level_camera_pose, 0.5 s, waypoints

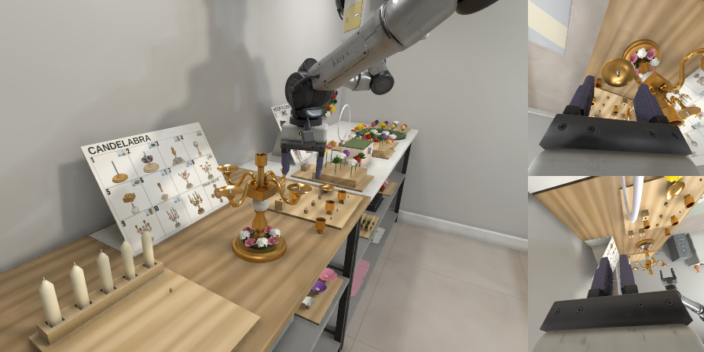R 138 172 1323, -29 82 -49, 85 0 -52, 15. L 92 228 675, -1 100 0, -97 -1 24, 63. Base. Camera 473, 1 34 94, 100 -2 0
R534543581471582451585500448015 L523557419499600500403499524063 B500500500

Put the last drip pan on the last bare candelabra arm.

L532552441500600500403500524063
